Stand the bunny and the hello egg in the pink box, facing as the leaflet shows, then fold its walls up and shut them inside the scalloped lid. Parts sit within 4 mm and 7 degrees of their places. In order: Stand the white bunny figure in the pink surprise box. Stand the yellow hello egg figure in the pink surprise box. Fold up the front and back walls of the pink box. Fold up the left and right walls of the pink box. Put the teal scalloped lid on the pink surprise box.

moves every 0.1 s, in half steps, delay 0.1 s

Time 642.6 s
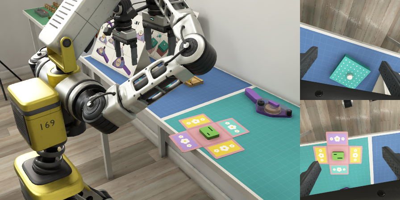C528 R503604516500600500442500582110e524582456 L470635586500600500442500582110e417612622

hold
B503500495
B509500481
B518499463
B526499448
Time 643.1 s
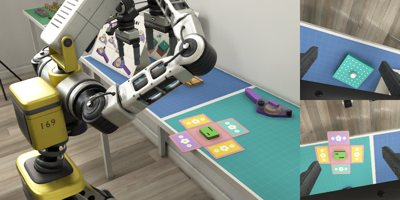C528 R507603513500600500447500585110e525582452 L478635585500600500447500585110e427612624

R504502498 L504500498 B531499439
B532498437
B529498441
B524499451
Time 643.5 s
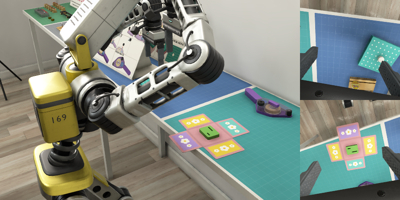C528 R520604504500600500463500593110e526582440 L505635579500600500463500593110e461612627

B516500467
L498500502 B507500486
R496498502 L496500502
hold
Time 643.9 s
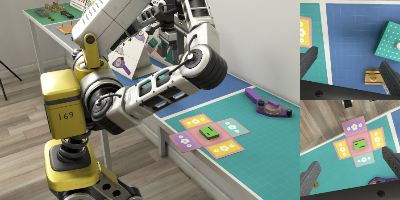C528 R524604500500600500469500595110e526582436 L513635576500600500469500595110e473612627

hold
hold
L502500500
hold
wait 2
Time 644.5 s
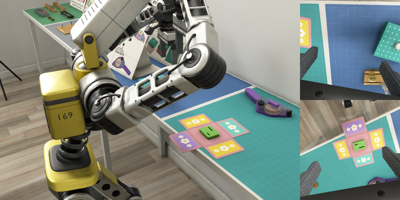C528 R523603500500600500469500595110e526582436 L513635577500600500469500595110e472612627

L504504510500506500497
L508508520500512500493e486498508
L512510528500518500500e480490510
L514510532500520500494e476488512
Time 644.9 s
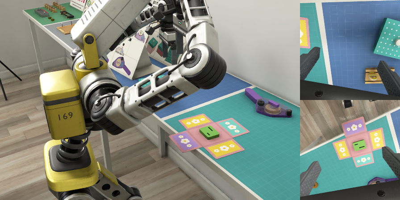C528 R523604500500600500469500595110e526582436 L514637580500600500477500597103e470612628

L516512536500522500500e476492512
L518516542500526500494e478492510
L520516544500528500500e478494510
L520516546500530500493e478494510
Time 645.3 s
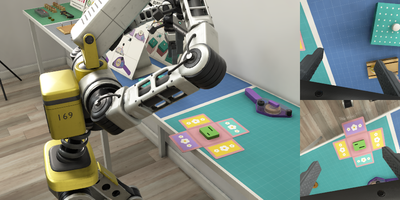C528 R523603500500600500469500595110e526582436 L517639588499600500493500600091e466610630

L522518548500532498500e478490508
L522518552500532498493e484494506
L524520554502534500500e490506506
L526520554502536500492
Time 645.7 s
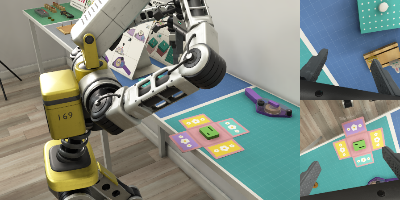C528 R523603500500600500469500595110e526582436 L523644600500600500520500598077e462609632

L524520556500536500500
L522522556500536500493
L524520556500536500500
L524518554500536500493
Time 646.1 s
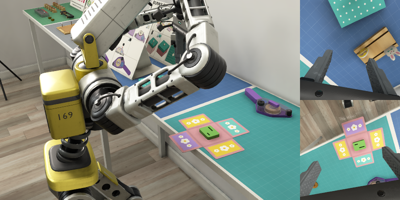C528 R523604500500600500469500595110e526582436 L528648612499600499545501589062e462612633

L524518554502534498500
L524520552502534498494
L522520550500532500500
L522518548500530500494
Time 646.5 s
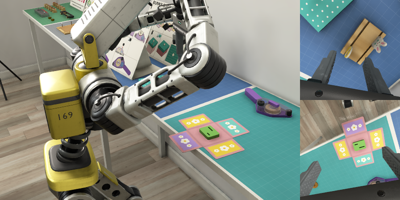C528 R523603500500600500469500595110e526582436 L533652624499600499566501575049e463614632

L520518544502528500500
L518518540502528498496
L516514538500526498500
L514512534500522500497
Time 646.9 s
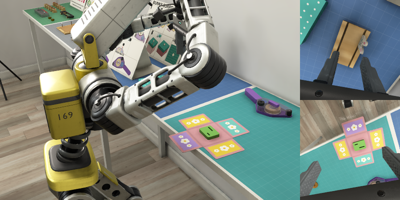C528 R523603500500600500469500595110e526582436 L537656633500600500580500560039e466616631

L514510528502518500500
L510508522502514500500
L506504514500508500500
hold
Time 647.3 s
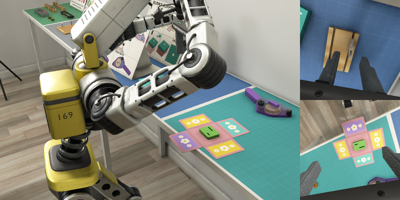C528 R523603500500600500469500595110e526582436 L539658638499600500586501551036e469616630

hold
hold
L500508500500500498497
L500518500500500498495
L500526500500500500496e496502502
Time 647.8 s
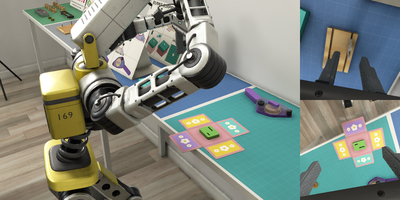C528 R523603500500600500469500595110e526582436 L539659638500600500586500550031e468617630

L500530500500500500495
L500532498500500500495
L500536498500498500495
L500536500500498500495
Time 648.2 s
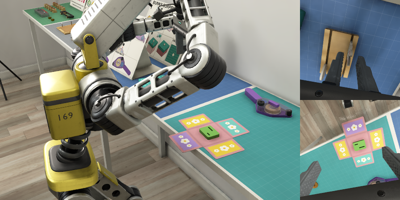C528 R523603500500600500469500595110e526582436 L539666637500600500586500551021e467619631

L500532500500500500495
L500526500
L500520500
L500512500
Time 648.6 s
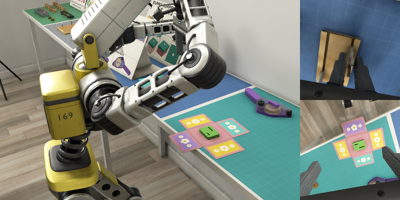C528 R523603500500600500469500595110e526582436 L539672637500600500586500551016e467621631

hold
hold
L500500498500500500495
hold
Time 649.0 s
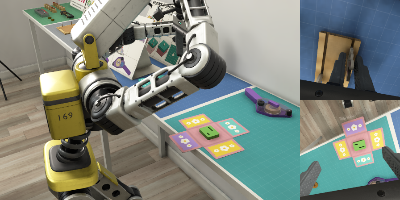C528 R523603500500600500469500595110e526582436 L539673637500600500586500551015e467622631

L500500500500500500497
hold
L498500500500500500497
hold
